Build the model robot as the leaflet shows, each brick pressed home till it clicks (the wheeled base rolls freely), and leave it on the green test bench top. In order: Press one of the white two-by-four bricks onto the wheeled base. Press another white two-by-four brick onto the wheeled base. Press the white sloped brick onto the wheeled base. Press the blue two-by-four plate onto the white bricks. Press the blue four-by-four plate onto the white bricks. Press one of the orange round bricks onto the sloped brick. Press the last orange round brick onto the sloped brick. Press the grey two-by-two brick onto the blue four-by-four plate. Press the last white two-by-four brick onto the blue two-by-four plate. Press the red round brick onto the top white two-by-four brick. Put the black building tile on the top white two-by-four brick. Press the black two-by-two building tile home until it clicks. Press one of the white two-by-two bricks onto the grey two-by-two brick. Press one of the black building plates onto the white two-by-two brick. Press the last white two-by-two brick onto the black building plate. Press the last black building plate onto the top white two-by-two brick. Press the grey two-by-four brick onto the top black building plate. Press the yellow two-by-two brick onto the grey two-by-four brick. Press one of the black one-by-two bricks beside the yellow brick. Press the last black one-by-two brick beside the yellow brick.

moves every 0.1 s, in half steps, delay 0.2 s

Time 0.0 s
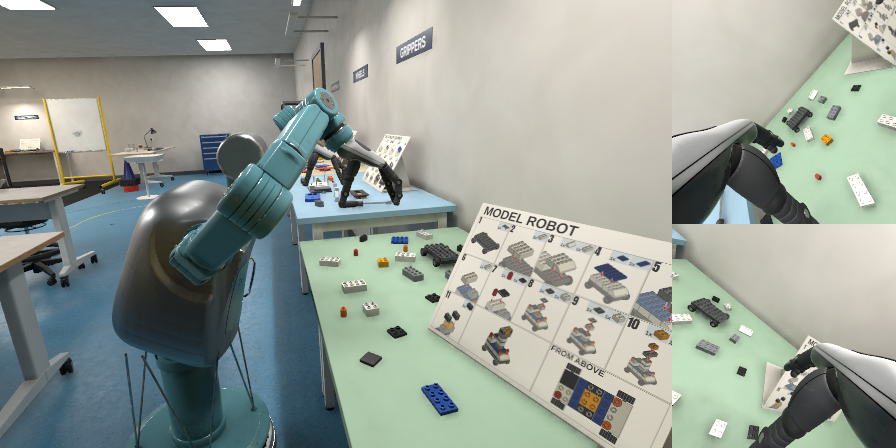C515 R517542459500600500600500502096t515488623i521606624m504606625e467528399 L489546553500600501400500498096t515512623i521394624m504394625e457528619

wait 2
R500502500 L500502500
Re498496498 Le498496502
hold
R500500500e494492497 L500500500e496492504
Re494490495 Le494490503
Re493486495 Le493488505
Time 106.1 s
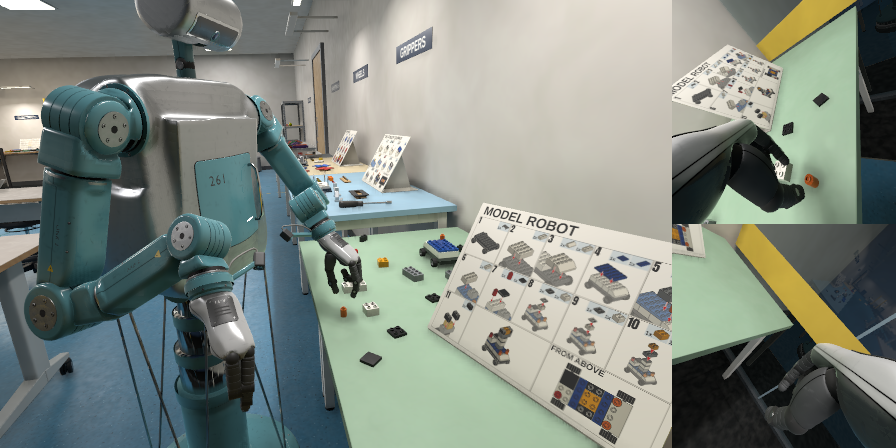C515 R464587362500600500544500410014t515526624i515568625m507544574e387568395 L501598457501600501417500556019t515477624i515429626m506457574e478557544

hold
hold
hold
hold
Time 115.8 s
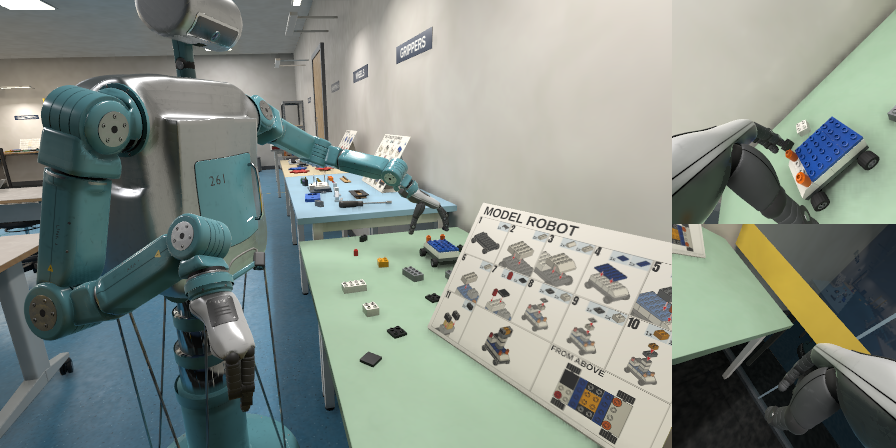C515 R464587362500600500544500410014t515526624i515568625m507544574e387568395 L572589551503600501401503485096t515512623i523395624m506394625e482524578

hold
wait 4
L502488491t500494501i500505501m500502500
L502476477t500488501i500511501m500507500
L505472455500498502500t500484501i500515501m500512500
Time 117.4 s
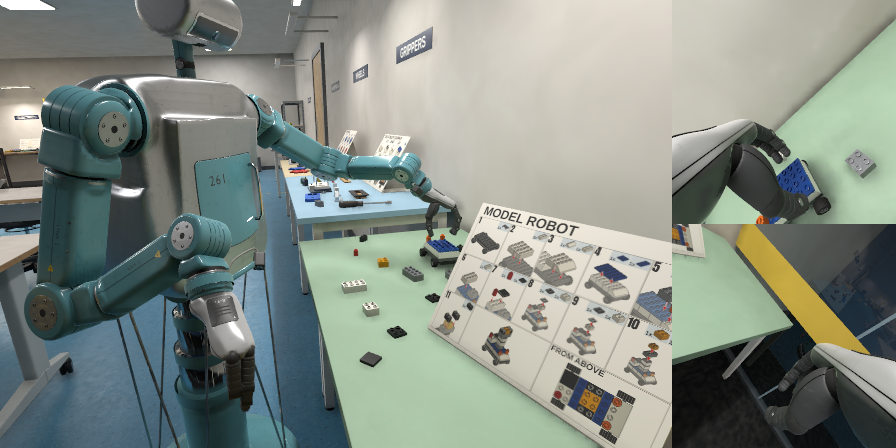C515 R464587362500600500544500410014t515526624i515568625m507544574e387568395 L577583519501600500402501482053t515487624i524419625m506418625e494536558

L507546447t500495500i500503500m500503500e513518451
L506552466500498500500t500501500i501500500
L503554481t500501500i500499500
L499546490i500499500
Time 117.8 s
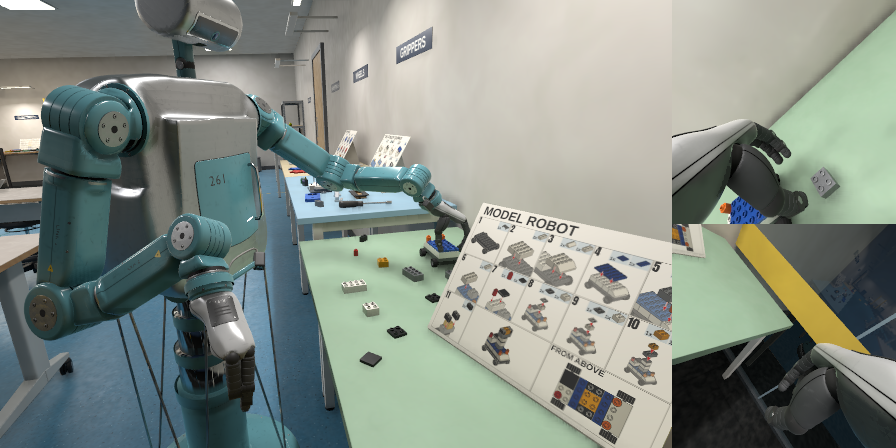C515 R464587362500600500544500410014t515526624i515568625m507544574e387567395 L579592506500600500402500481048t515484624i524422626m506420625e498540547

L500534498
L500518500
L500506500
hold
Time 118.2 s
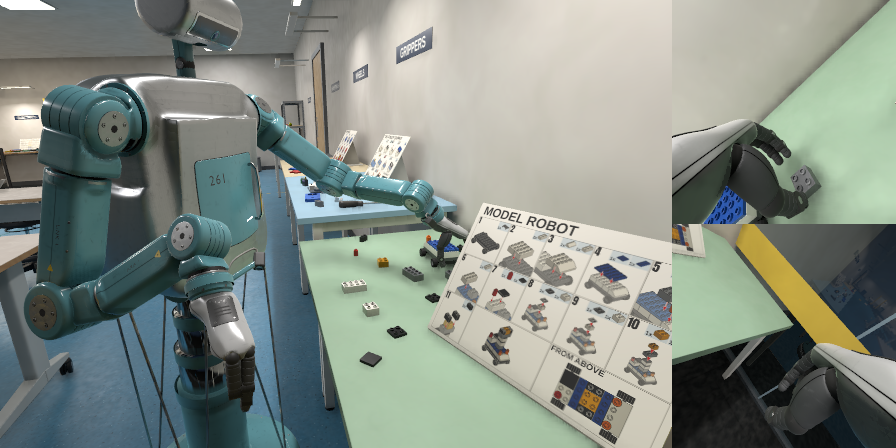C515 R464587362500600500544500410014t515526624i515568625m507544574e387567395 L579601504500600500402500480050t515486624i524421626m506421625e497543544

hold
L500512500t500495500i500505500m500505500
L500526498
L498530499t500495500i500505500m500505500
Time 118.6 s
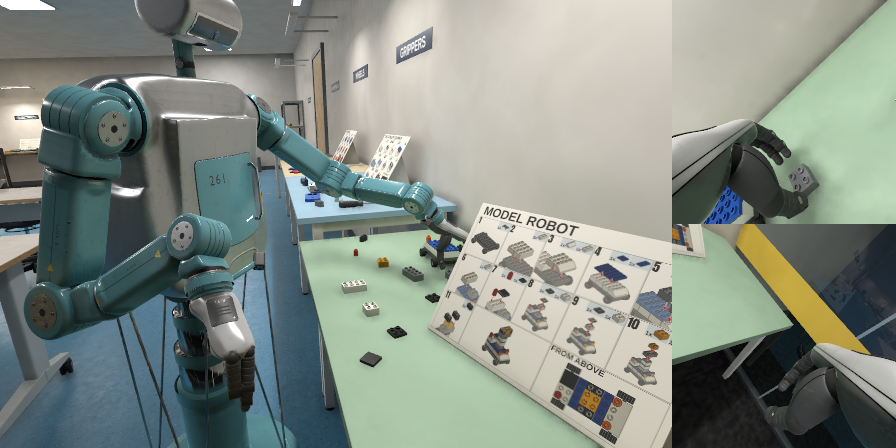C515 R464587362500600500544500410014t515526624i515568625m507544574e387567395 L579602504500600500402500480048t515485624i524422626m506422625e497543543

L498524500t500496500i500506500m500505500
L500514500t500496500i500506500m500505500
L500506500t500496500i500506500m500505500
Lt500496500i500506500m500505500
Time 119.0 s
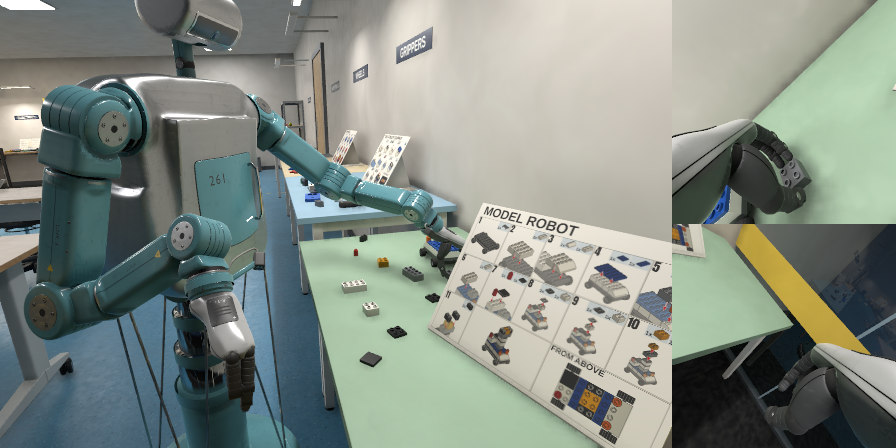C515 R464587362500600500544500410014t515526624i515568625m507544574e387567395 L579607504500600500402500480035t515479624i524430626m506429625e496544542

Lt500496500i500506500m500505500
Lt500501500i500501500m500505500
Lt500492498i499504498m500503498
L500498500t502475493i498512496m500509496
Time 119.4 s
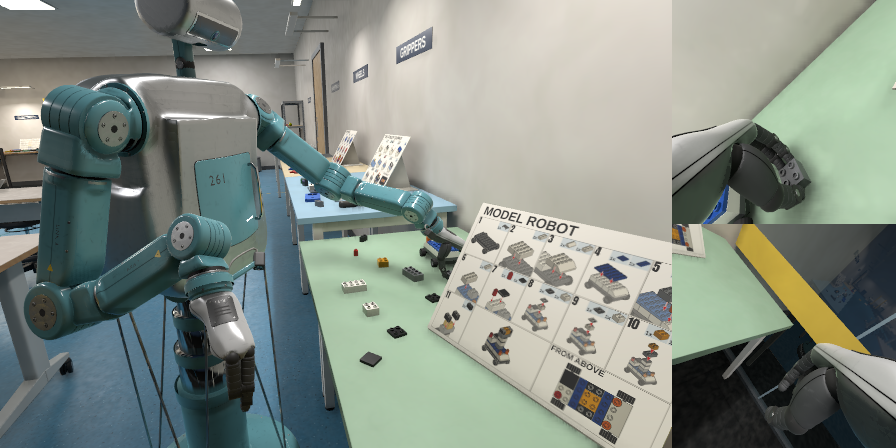C515 R464587362500600500544500410014t515526624i515568625m507544574e387567395 L579607504500600500402500480029t515478625i524434626m506434626e496544542

L500482500t504461484i497518493m499515492
L500462500t505459483i497520493m499518492
L501442506i497521492m499519491
L501432514498502500500i498522492
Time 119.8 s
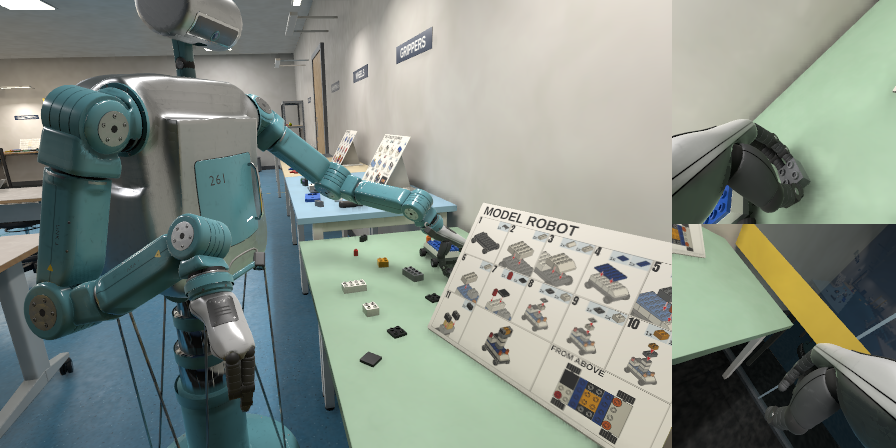C515 R464587362500600500544500410014t515526624i515568625m507544574e387567395 L579603504500600500402500480025t515475624i523435625m505434625e496543543

L502432526
L502438539500502500500t504460482e503470545
L503450553
L502466565500502502500
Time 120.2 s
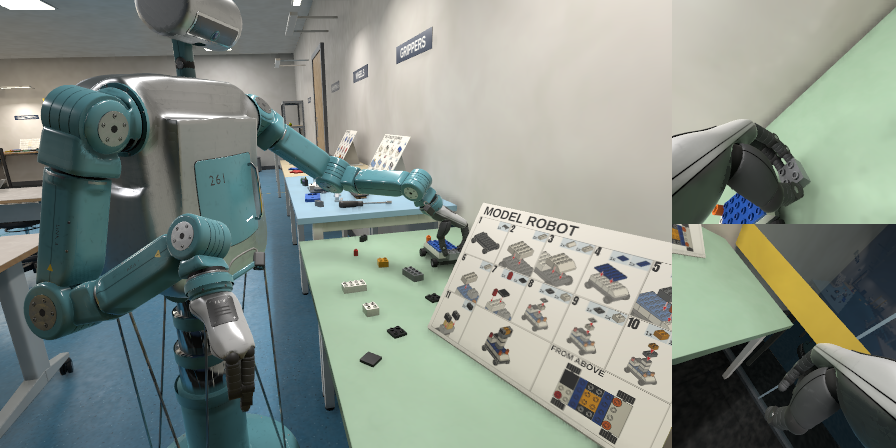C515 R464587362500600500544500410014t515526624i515568625m507544574e387568395 L579587511501600500402501482025t515475624i524435625m505435625e497538551

L503482578500504502500
L504492588
L504502590500502500500
L504506581500502500500
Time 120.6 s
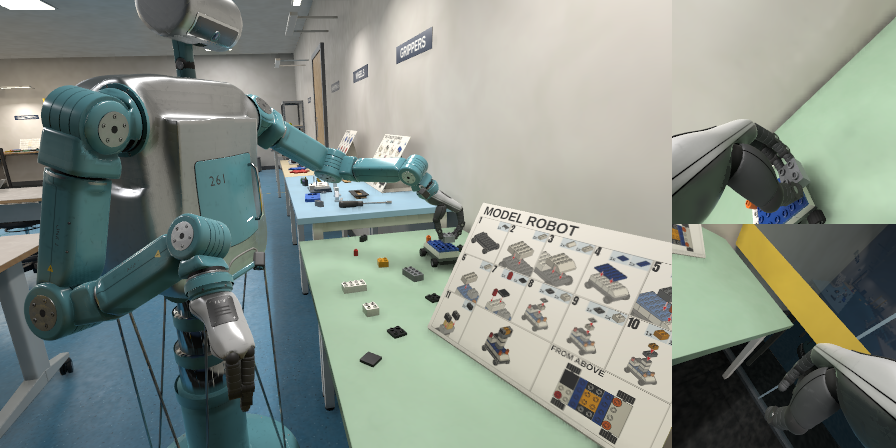C515 R464587362500600500544500410014t515526624i515568625m507544574e387568395 L580584525500600500401500484025t515475624i525435625m505435625e494533562

L504512565500502500500
L503518547
L501522527
L501522510
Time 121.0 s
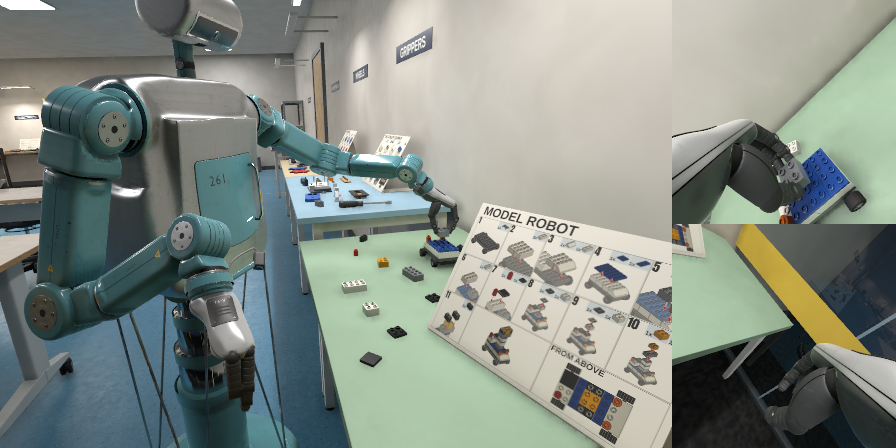C515 R464587362500600500544500410014t515526624i515568625m507544574e387568395 L580587540500600500401500485025t515475624i525435625m505435625e490530568

L500514502
hold
hold
L498502499
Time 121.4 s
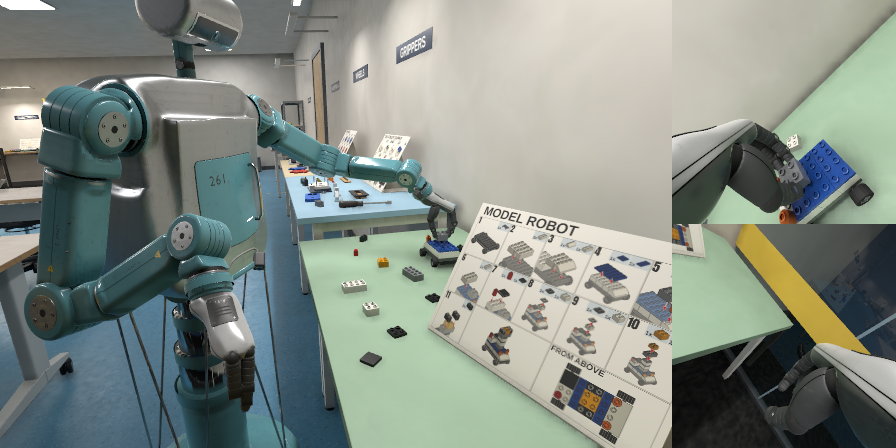C515 R464587362500600500544500410014t515526624i515568625m507544574e387568395 L581589541500600500401500485025t515475624i525435625m505435625e490531567

L497502497
L497504497498498500500
L498508499
L500512500500498500500
L500514500
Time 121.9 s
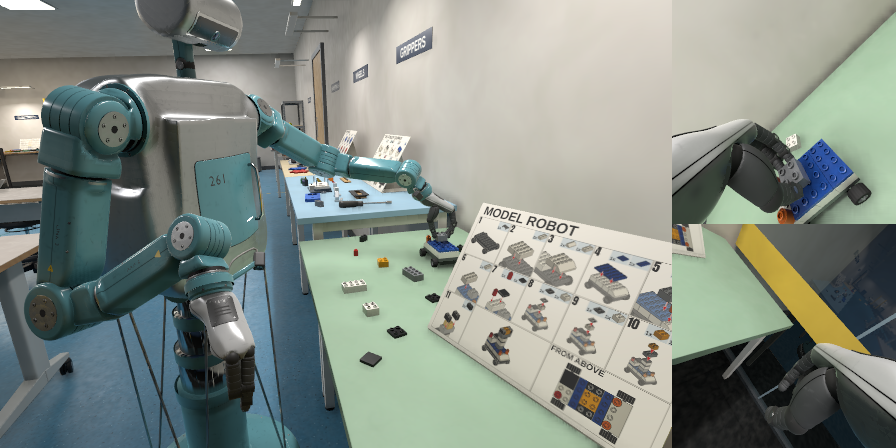C515 R464587362500600500544500410014t515526624i515568625m507544574e387568395 L580590541500600499401499484025t515475624i525435625m505435625e489532567

L500514498
L500514500
L498518500
L499520502t506460482m500518492
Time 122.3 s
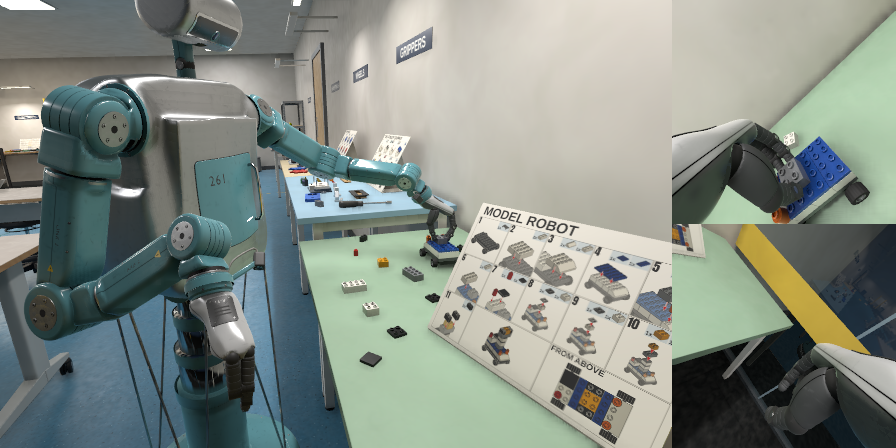C515 R464587362500600500544500410014t515526624i515568625m507544574e387568395 L580592541500600499401500483025t515475624i524435625m505435625e490533566

hold
L498518500
L498520500
L499522502
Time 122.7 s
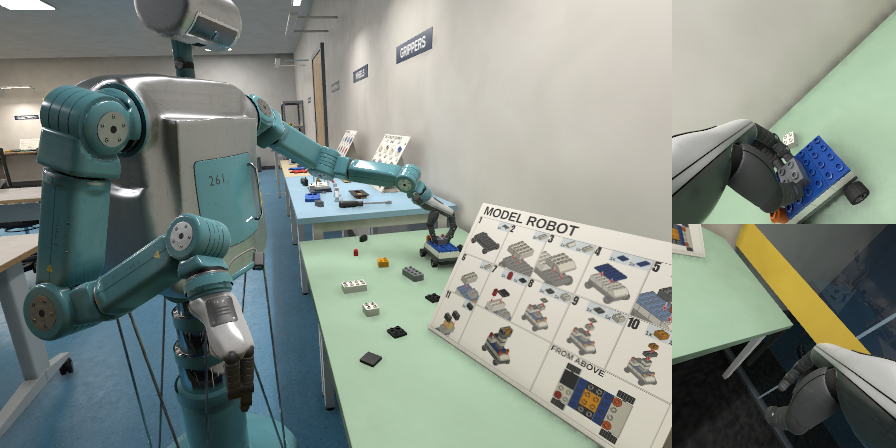C515 R464587362500600500544500410014t515526624i515568625m507544574e387568395 L580593541500600499401500483025t515475624i525435625m506435624e489533566

L499522502
hold
hold
hold
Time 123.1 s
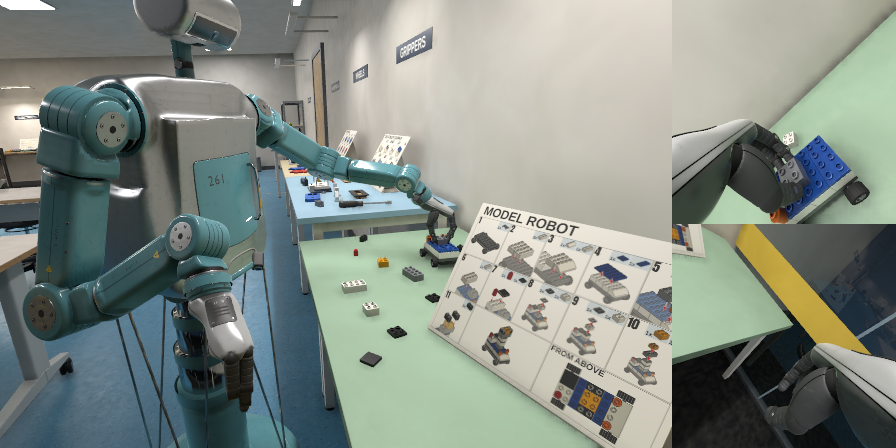C515 R464587362500600500544500410014t515526624i515568625m507544574e387568395 L580593541501600499401500483025t515475624i525436625m506435624e490533566

hold
hold
L500508502t502478494i498511497m499510497
L499512502t500499500i500501500m500501500
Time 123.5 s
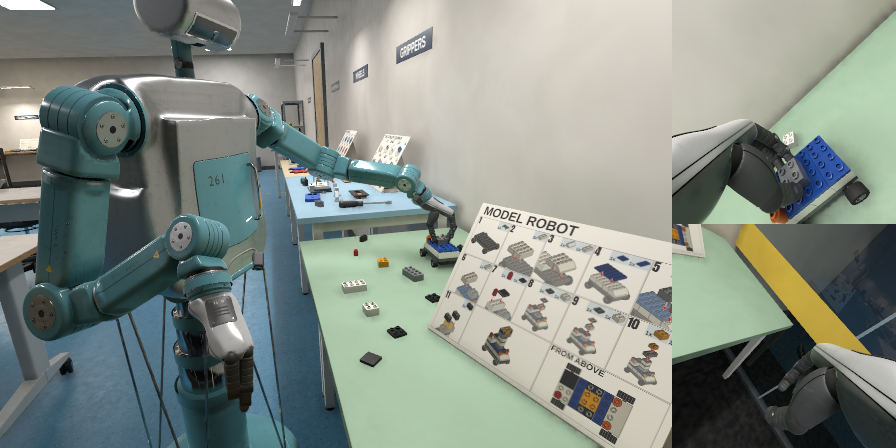C515 R464587362500600500544500410014t515526624i515568625m507544574e387568395 L580593541501600499401500483025t515475624i525436625m506435624e490533566

L498512500t500501500i500499500m500499500
L498508500t500501500i500498500m500498500
Lt500501500i500497500m500498500
L498502500t500502500i500497500m500498500
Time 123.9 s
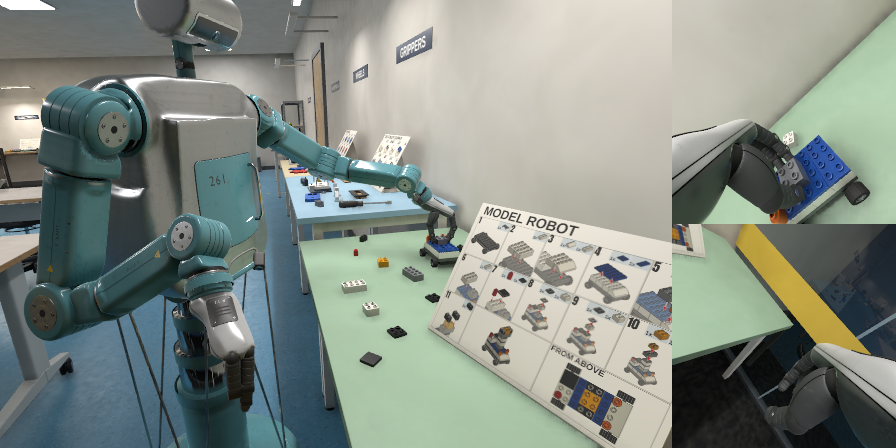C515 R464587362500600500544500410014t515526624i515568625m507544574e387568395 L580593541500600499401500483029t515478624i525434625m506433625e490533566

L498484500t500507499i500490500m500492500
L498464499t501512500i500483500m500486500
L488454493t500514500i499482500m500483500
L475458484t500515500i499484500m500482500
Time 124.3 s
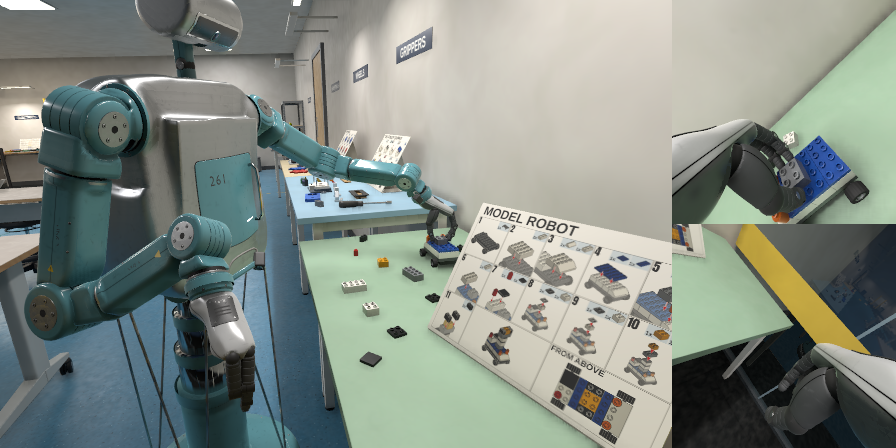C515 R464587362500600500544500410014t515526624i515568625m507544574e387568395 L580590541500600500401500483045t515484624i525424625m506425625e489532567

L453466469t500513500i499488500m500485500
L431476454m500492500
L416484445500498500500t500504500m500497500
L411488440
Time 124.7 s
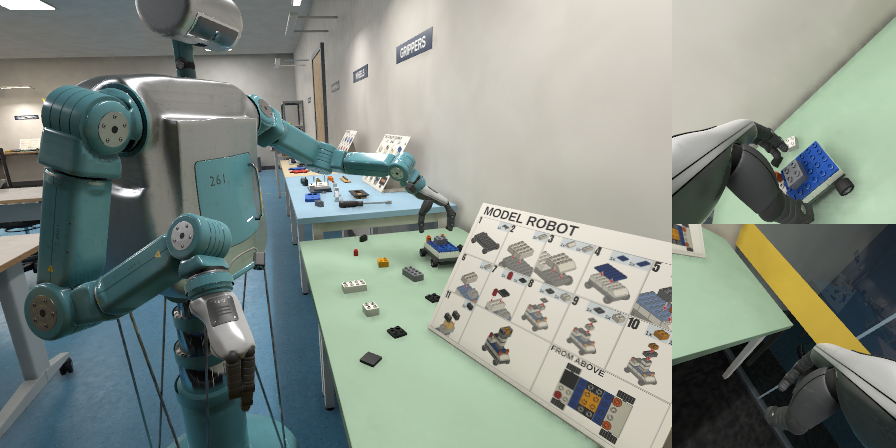C515 R464587362500600500544500410014t515526624i515568625m507544574e387568395 L570582534500600500401500483080t515501624i524406625m506405625e486529573

L408494439
L406498439499498502500
L406500439e491514496
L408502437e493522489
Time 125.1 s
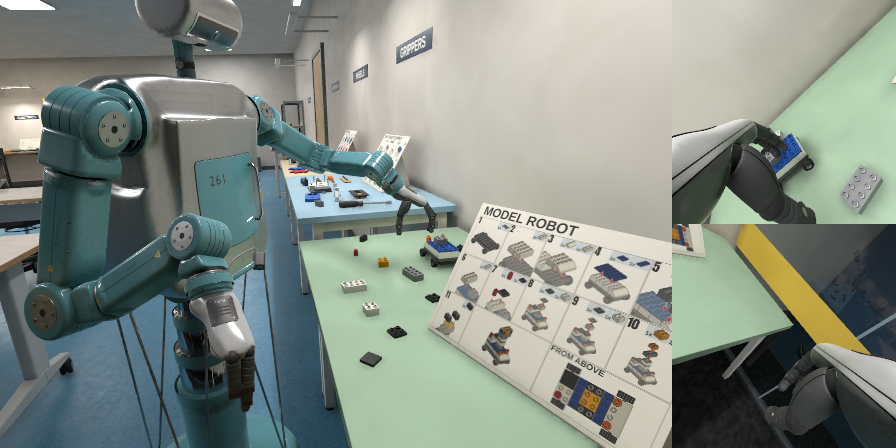C515 R464587362500600500544500410014t515526624i515568625m507544574e387568395 L551580521501600499402500482082t515502624i523406625m506405625e481530576

L408506437e493534481
L406510439500498502500e493546471
L409518440e489554464
L411526440e485558456
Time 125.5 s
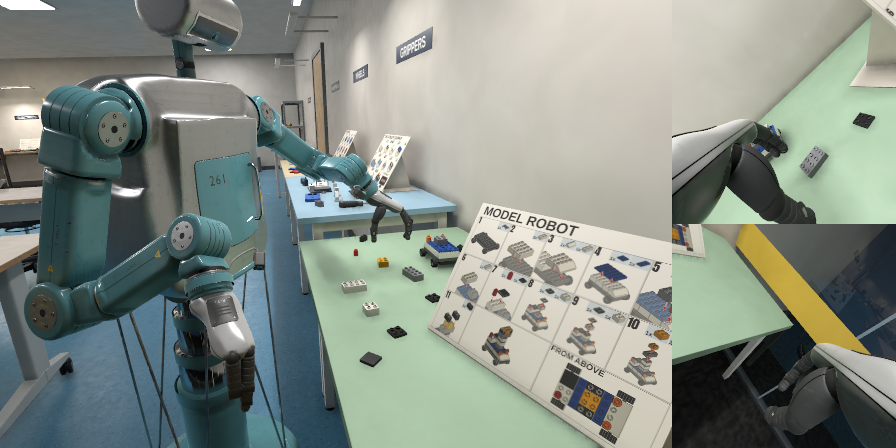C515 R464587362500600500544500410014t515526624i515568625m507544574e387568395 L531581508500600499402500481082t515502624i523406625m506405625e479536572

L416538443500498500500e479558456
L426552451
L446562464
L466564478
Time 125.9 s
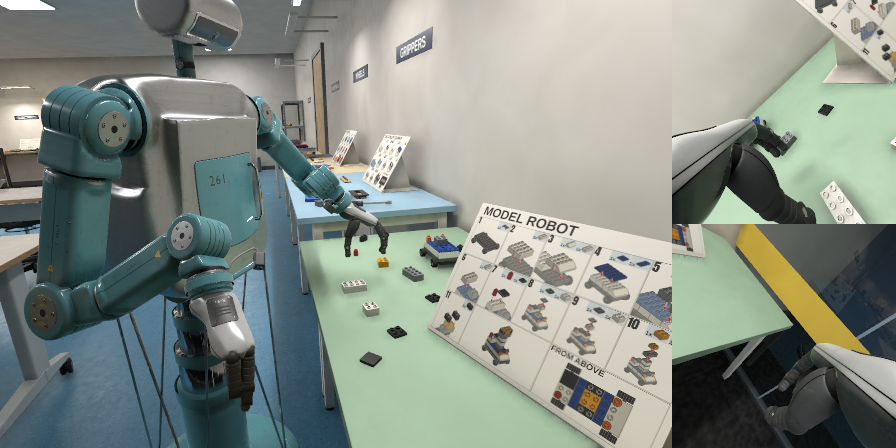C515 R464587362500600500544500410014t515526624i515568625m507544574e387568395 L513589495501600499402500480082t515502624i523406625m506405625e474548563

L483554488
L493540496
L498522499
L500508500
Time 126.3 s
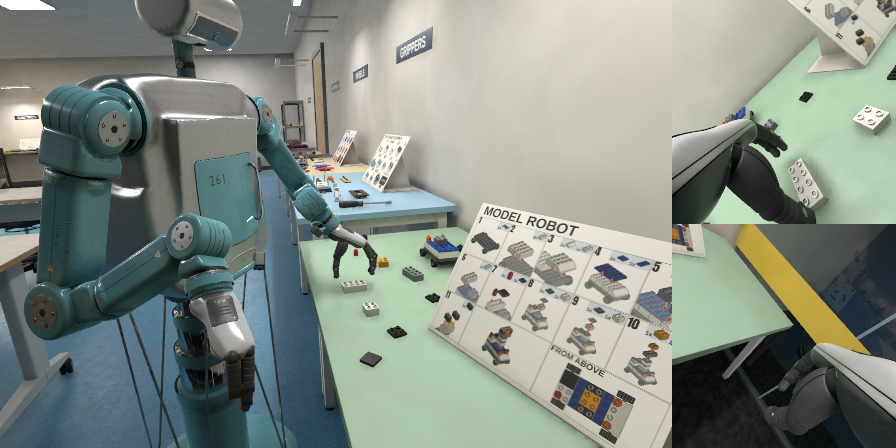C515 R464587362500600500544500410014t515526624i515568625m507544574e387568395 L508600492500600500402500480082t515502624i523406625m506405625e470553560

hold
hold
L500512500t500494500i500505500m500505500
L500526500500498500500
L498530500t500494500i500505500m500505500
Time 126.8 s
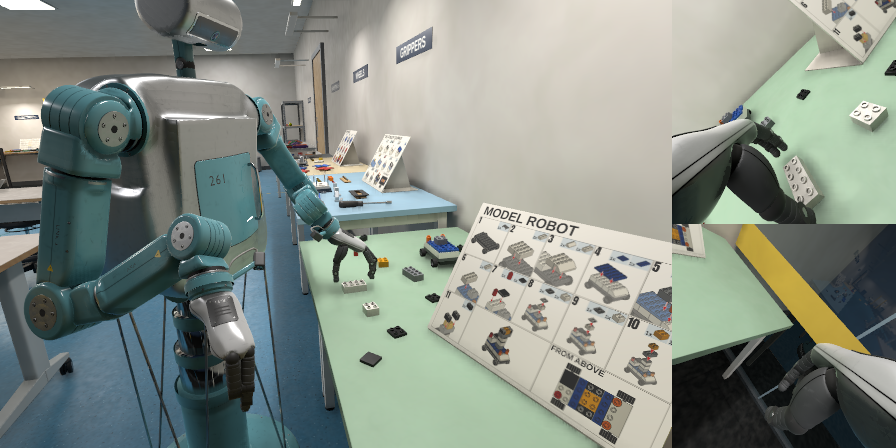C515 R464587362500600500544500410014t515526624i515568625m507544574e387568395 L508602492500600499402500480081t515502624i523406625m506405625e469553560

L500524500500500500500t500494500i500505500m500505500
L500514500t500494500i500505500m500505500
Lt500495500i500505500m500505500
L500500500t500495500i500505500m500505500
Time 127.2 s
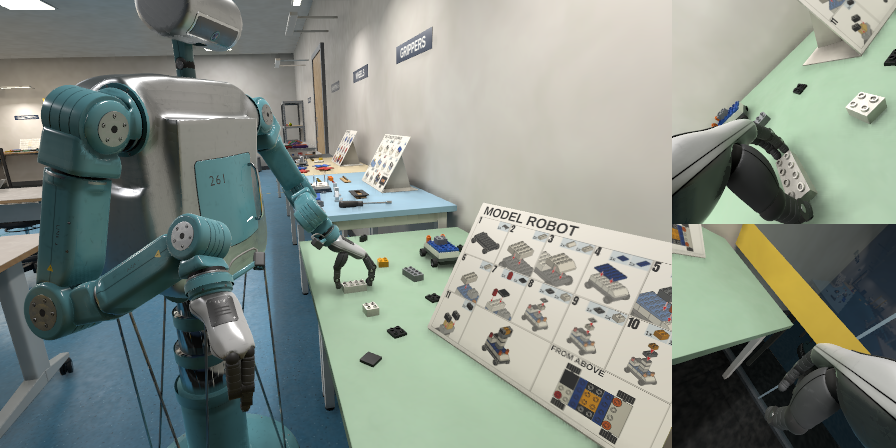C515 R464587362500600500544500410014t515526624i515568625m507544574e387568395 L508607492500600500402500479066t515494624i523413625m506412625e468554559

Lt500500501i501500500m500505500
Lt500491500i500503500m500503500
Lt502474497i499511499m500510498
L500496500t503459490i498520498m500517496
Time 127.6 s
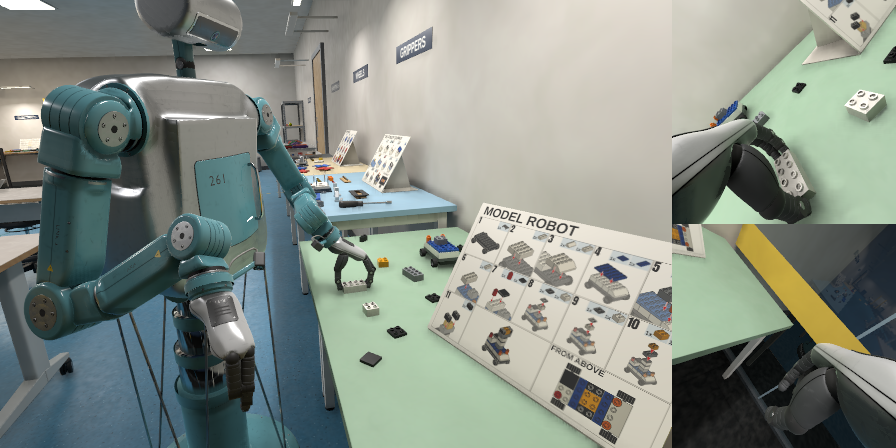C515 R464587362500600500544500410014t515526624i515568625m507544574e387568395 L508607492500600500402500479061t515492625i524416625m506416625e468554559

L500480500t504456488i498522497m500521495e511494501
L502460501t503456487i498524496m499523494e517490504
L512440505
L523428511500502502500
